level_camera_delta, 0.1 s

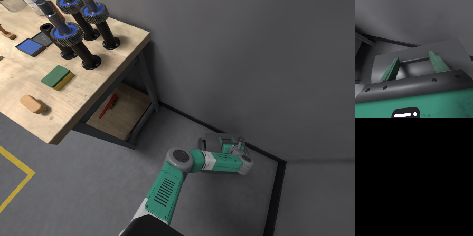R 321 776 152, 2 73 69, 100 0 -3, 75. Base. Camera 1309, 0 93 36, 100 0 0

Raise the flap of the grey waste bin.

R500480486510500500497 B500500500
